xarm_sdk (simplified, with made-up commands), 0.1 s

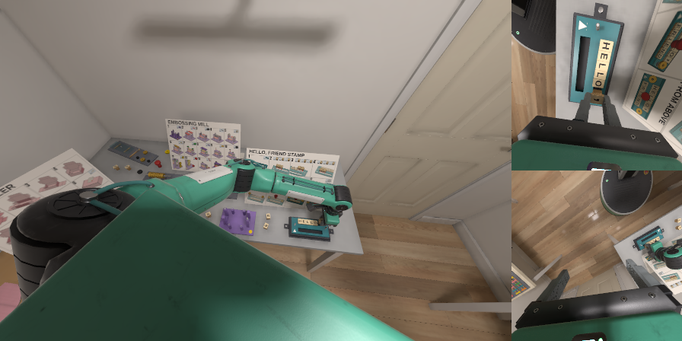R 407 -412 494, 0 0 -100, 0 100 0, 110. L 531 -86 71, 0 0 -100, 93 37 0, 23. Base. Head 29 52. Camera 122 33 822, 54 30 -78, 48 -88 0
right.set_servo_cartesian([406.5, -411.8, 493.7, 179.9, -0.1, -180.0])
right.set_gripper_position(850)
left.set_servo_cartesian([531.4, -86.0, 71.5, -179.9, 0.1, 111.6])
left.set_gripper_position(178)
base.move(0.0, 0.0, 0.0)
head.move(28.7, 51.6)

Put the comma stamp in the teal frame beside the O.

right.set_servo_cartesian([406.5, -411.9, 493.7, 180.0, -0.2, -180.0])
left.set_servo_cartesian([530.4, -84.6, 69.3, -179.9, 0.1, 111.6])
left.set_gripper_position(0)
base.move(-0.1, -0.1, 0.0)
